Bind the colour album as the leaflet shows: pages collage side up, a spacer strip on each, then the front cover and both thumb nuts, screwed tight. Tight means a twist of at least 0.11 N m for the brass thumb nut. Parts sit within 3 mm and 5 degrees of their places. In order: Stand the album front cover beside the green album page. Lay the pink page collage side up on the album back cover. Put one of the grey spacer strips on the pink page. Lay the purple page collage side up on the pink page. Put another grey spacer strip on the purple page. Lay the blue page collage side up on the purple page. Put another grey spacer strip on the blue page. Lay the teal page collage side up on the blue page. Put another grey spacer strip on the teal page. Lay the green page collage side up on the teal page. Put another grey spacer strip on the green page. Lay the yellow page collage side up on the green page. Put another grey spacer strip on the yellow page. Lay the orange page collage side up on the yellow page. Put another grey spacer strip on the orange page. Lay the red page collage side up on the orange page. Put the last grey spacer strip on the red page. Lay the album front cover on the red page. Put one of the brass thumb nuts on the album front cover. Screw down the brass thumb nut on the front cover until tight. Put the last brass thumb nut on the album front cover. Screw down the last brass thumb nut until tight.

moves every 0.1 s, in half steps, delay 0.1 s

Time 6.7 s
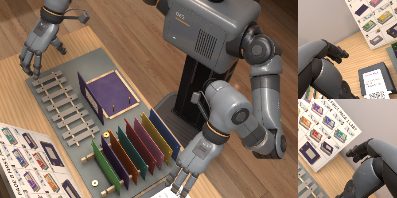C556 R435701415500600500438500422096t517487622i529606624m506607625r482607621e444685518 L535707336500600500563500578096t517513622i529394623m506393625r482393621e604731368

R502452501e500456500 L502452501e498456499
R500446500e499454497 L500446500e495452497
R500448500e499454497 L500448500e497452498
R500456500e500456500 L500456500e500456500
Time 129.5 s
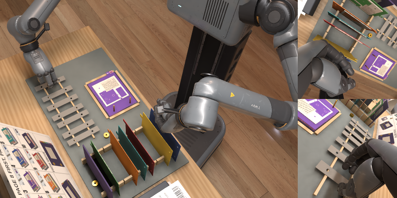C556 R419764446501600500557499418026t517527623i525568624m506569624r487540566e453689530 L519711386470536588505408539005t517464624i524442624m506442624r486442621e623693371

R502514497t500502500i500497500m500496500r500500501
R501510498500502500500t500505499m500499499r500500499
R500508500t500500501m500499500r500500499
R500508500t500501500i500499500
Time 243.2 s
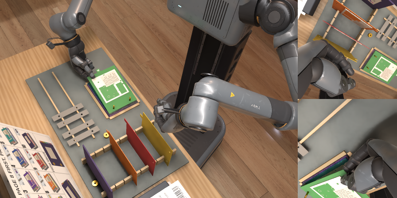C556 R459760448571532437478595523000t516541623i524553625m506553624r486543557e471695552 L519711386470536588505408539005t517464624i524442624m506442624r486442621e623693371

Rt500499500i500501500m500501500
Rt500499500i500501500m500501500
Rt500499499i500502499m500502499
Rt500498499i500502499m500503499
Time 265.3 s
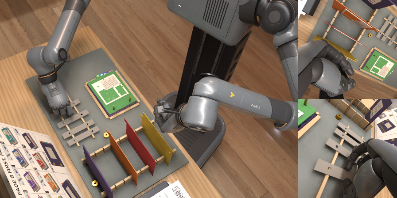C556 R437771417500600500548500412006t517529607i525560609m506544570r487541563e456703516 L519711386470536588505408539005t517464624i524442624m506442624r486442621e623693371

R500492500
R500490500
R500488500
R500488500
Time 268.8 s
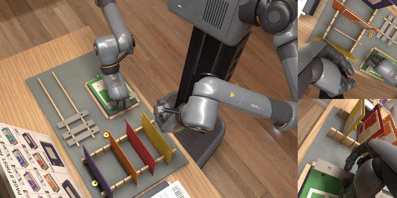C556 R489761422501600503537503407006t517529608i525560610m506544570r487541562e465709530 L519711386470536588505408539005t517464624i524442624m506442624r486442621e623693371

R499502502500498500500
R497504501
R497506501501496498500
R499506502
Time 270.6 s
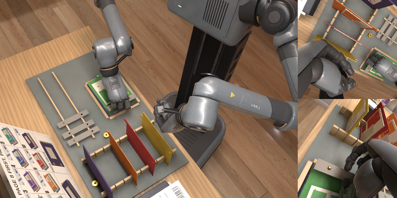C556 R488764422502600503539503408006t517529608i525560610m506544570r487541562e465709529 L519711386470536588505408539005t517464624i524442624m506442624r486442621e623693371

hold
R500500500
Rt501503499i500497499
Rt500501500i500499500
Rt500499500i500501500
Rt500498500i500502500
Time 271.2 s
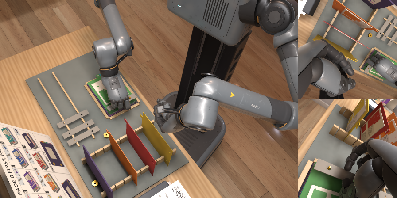C556 R488764422501600504539503408006t517529608i525560610m506544570r487541562e465709529 L519711386470536588505408539005t517464624i524442624m506442624r486442621e623693371

Rt500497500i500503500
Rt500497500i500503500
Rt500495500i501507499m500500501r500500501
Rt500495500i501508499m500500503r500499503
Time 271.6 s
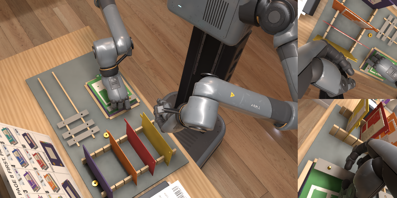C556 R488764422501600503539503408011t517526608i525563610m506544570r487541562e465709529 L519711386470536588505408539005t517464624i524442624m506442624r486442621e623693371

Rt500497500i501505500m500500504r500499503
Ri500502500r500500503
Rm500500502r500500502
hold
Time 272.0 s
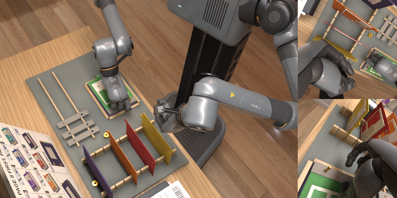C556 R488764422501600503539503408018t517523608i526570609m506544574r487540566e465709529 L519711386470536588505408539005t517464624i524442624m506442624r486442621e623693371

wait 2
R500490500
R502480501
R500468500
R500462500
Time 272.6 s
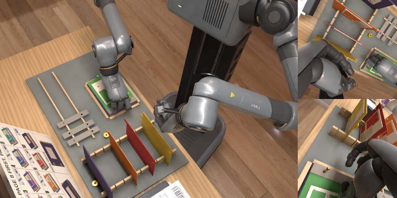C556 R488762422501600503539503408018t517523608i526570609m506544575r487540566e465708530 L519711386470536588505408539005t517464624i524442624m506442624r486442621e623693371

R497466501
R497476501
R500486500
hold
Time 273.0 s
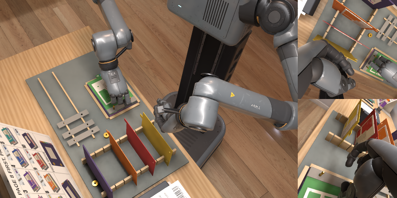C556 R488755422501600503539503408018t517523608i526570609m506544575r487540566e463706530 L519711386470536588505408539005t517464624i524442624m506442624r486442621e623693371

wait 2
Rt500500501i500501502m500500501
Rt500495508i501508510m500501512
Rt499482514i502522515m500514533
Rt500474513i502529511m500544545
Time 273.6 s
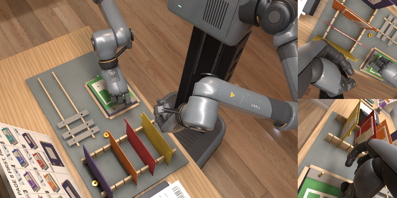C556 R488755422501600503539503408020t517521610i526573613m506543579r487540566e463706530 L519711386470536588505408539005t517464624i524442624m506442624r486442621e623693371

Rt500472506i502522504m500557534
Rm500541514
Ri501505499m500523501
Rt500497499m500510499
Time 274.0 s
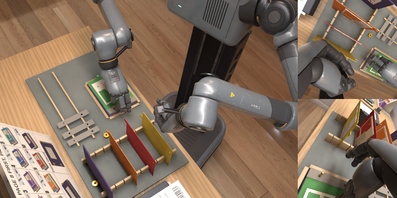C556 R488755422501600504539503408096t517489622i529604624m506599625r487540566e463706530 L519711386470536588505408539005t517464624i524442624m506442624r486442621e623693371

hold
hold
R501498498499502497500t500505501i500499500m500498500
R501496498497506494500t500513502i499493501m500492500
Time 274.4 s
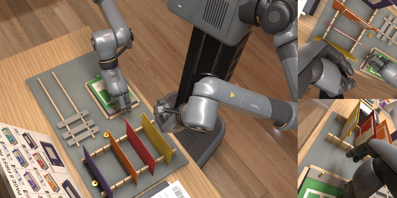C556 R488755422502600503539503408096t517487622i529605624m506607624r487540566e463706530 L519711386470536588505408539005t517464624i524442624m506442624r486442621e623693371

R504492498494514487500t500517501i499489500m500487500
R505490496492520482500t500514500i499491499m500487500
R505488496491522479500t500511500m500487500
R505488496490524476500t500512500i499493499m500488500
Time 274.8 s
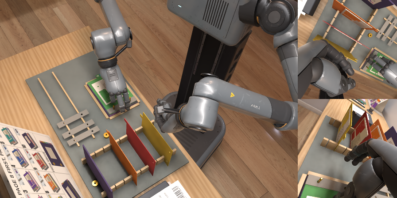C556 R489753421512599498528495404069t517506623i528591625m506592624r487540566e466707534 L519711386470536588505408539005t517464624i524442624m506442624r486442621e623693371

R506488497490526476500t500515500i499489500m500488500
R507488495489524478500t500513500i499487500m500488500
R506488494489524478500t500510500i499488500m500488500
R505488496489524478500t500508500i499488500m500488500
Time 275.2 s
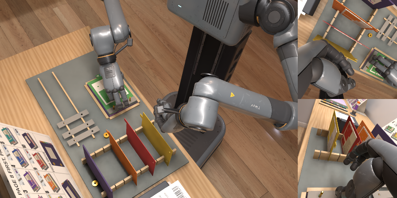C556 R491751420526596488510485402043t517520624i527580625m506578624r487540566e471709538 L519711386470536588505408539005t517464624i524442624m506442624r486442621e623693371

R504488498489524478500t500508500i499488500m500488500
R505490498491524479500t500509500i499488500m500489500
R506490497491526479500t500502500i500495500m500495500
R509490496489526478500t500504500i499494500m500496500
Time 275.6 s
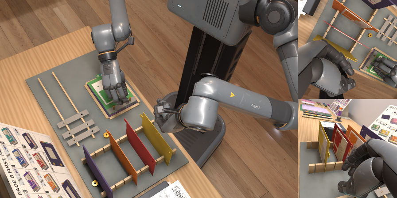C556 R492748419539589476490478403018t517530624i525565625m506563625r487540566e479713543 L519711386470536588505408539005t517464624i524442624m506442624r486442621e623693371

R509490496489524478500t500503499i500498499m500498499
R508492498490524476500t501514496i499493498m500493498r500500498
R508492498490524476500t500501500i500499500m500499500r500500501
R508492498489524478500t501507498i500496499m500497499r500500499
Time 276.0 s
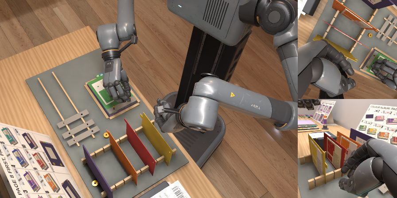C556 R494745417548578460465475410002t517539622i525558624m506557623r487540565e495718547 L519711386470536588505408539005t517464624i524442624m506442624r486442621e623693371

R509490496489524478500t500495502i500501501m500503501r500500501
R507490495489524478500
R509490496491524479500i500502501
R509492496491524479500
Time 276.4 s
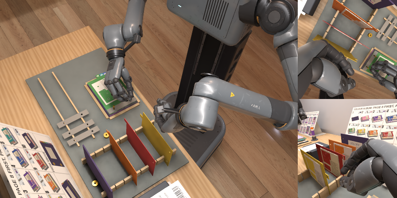C556 R496743416552567447447475419006t517536623i525559624m506558624r487540566e506721548 L519711386470536588505408539005t517464624i524442624m506442624r486442621e623693371

R510492494489524478500
R511496493491524479500
R513502489492522482500
R515506486492520482500
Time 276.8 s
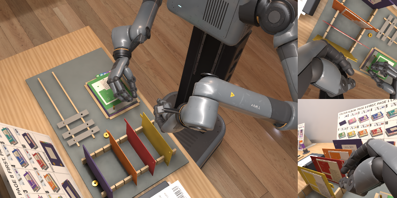C556 R498741414550555433430480431008t517535624i525559625m506559624r487540566e524723546 L519711386470536588505408539005t517464624i524442624m506442624r486442621e623693371

R517510482493518484500
R518512480493516484500e547500478
R518512480493516484500e536498481
R518512480494516485500e541496480
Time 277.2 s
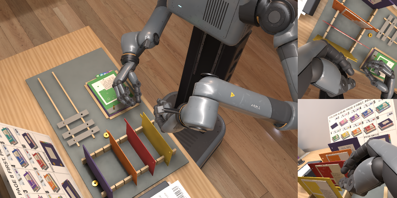C556 R501742410547544424419486443008t517535624i525559625m506559624r487540566e537723541 L519711386470536588505408539005t517464624i524442624m506442624r486442621e623693371

R517510482494516487500
R516510484494514487500
R512508486496510491500
R507506492497506494500
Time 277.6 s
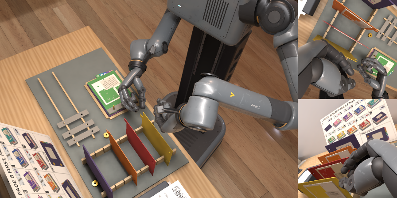C556 R505744406542536417412493453008t517535624i525559625m506559624r487540566e547722536 L519711386470536588505408539005t517464624i524442624m506442624r486442621e623693371

R502502497498504496500
hold
hold
hold
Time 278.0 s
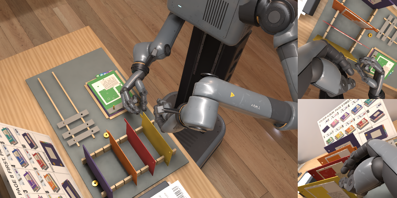C556 R506745405540533415410495456008t517535624i525559625m506559624r487540566e550721534 L519711386470536588505408539005t517464624i524442624m506442624r486442621e623693371

R503502499
R505502496
R505502491
R504504489
R505506487e498506492
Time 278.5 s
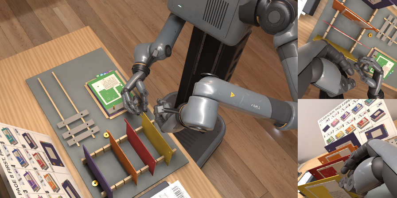C556 R507745403540533415410495456008t517535624i525559625m506559624r487540566e551721532 L519711386470536588505408539005t517464624i524442624m506442624r486442621e623693371

R507506488e495506493
R507506488e498506492
R505504487e499504490
R504502489e498504492
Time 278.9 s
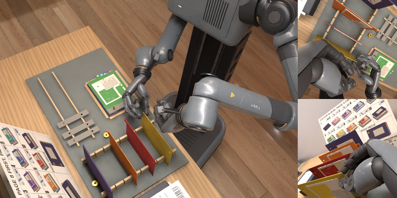C556 R508747401540533415410495456008t517535624i525559625m506559624r487540566e550722531 L519711386470536588505408539005t517464624i524442624m506442624r486442621e623693371

R504502493e498502496
Re498502499
hold
hold
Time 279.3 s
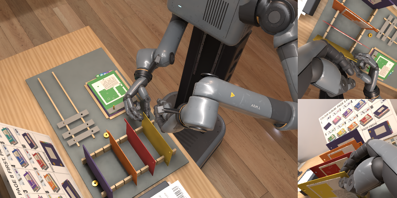C556 R508747399540533415410495456008t517535624i525559625m506559624r487540566e550723530 L519712386470536588505408539005t517464624i524442624m506442624r486442621e623693371

hold
Rt500506500i500495500m500496500
hold
Rt500506500i499494500m500495500
Rt500504500i500495500m500495500
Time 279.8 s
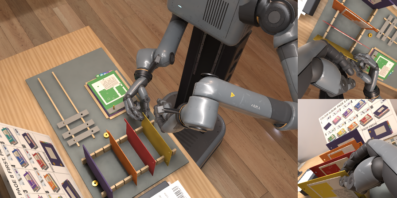C556 R508747399540533415410495456000t517539624i524555625m506556624r487540566e550723530 L519711386470536588505408539005t517464624i524442624m506442624r486442621e623693371

Rt500506498i500496499m500498499
R500500500t502519492i499491496m500493496r500500498
Rt504531484i499485492m500488492r500500497
Rt505533482i499483491m500486491r500500497
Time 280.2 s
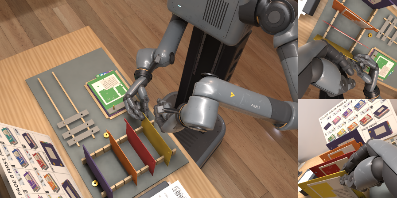C556 R508747399540533415410495456000t517541623i524554625m506554624r487540565e550723530 L519711386470536588505408539005t517464624i524442624m506442624r486442621e623693371

Rt505532483i498481491m500485491r500500497
Rr500500497
Rm500485492r500500497
Rr500500497
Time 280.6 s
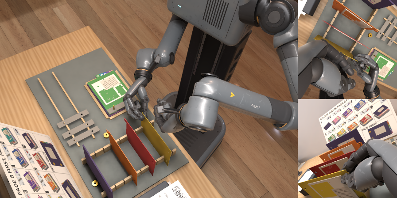C556 R508747399540533415410495456000t516542623i524554625m506554624r487540561e550723530 L519711386470536588505408539005t517464624i524442624m506442624r486442621e623693371

hold
R500496500r500501498
R500492500
R500486500e496500502
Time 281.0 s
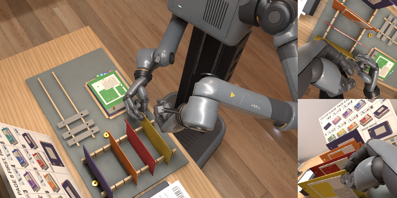C556 R508747399540533415410495456000t516542623i524554625m506554624r487540559e550723530 L519711386470536588505408539005t517464624i524442624m506442624r486442621e623693371

R500480500r500501499e494500506
R499476502e498500503
R499474502e501500503
R500472500e496500502
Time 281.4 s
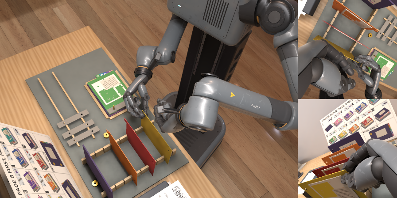C556 R508742400540533415410495456000t516542623i524554625m506554624r487542557e550723531 L519712386470536588505408539005t517464624i524442624m506442624r486442621e623693371

R501470498e496500502
R500468500
R499466502501500498500
R490472510506498494500e483504509
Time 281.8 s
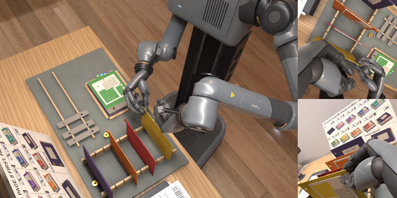C556 R508737399540533415410495456000t516542623i524554625m506554624r487542557e549723531 L519711386470536588505408539005t517464624i524442624m506442624r486442621e623693371

R478480522510496490500e452512523
R464488535513494485500e418518539
R450494543519492479500e394516546
R444498546521490475500e391506542
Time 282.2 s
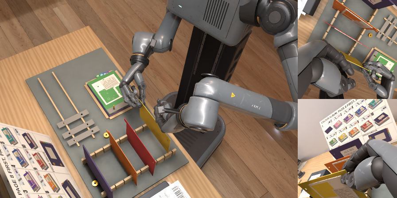C556 R504732404545536418412504454000t516542623i524554625m506554624r487542557e540725536 L519711386470536588505408539005t517464624i524442624m506442624r486442621e623693371

R445500549523492476500t506531484r500501499e400496538
R457500540520492481500e421492529
R470500529512494486500e431488525
R477500521510496490500e391464542
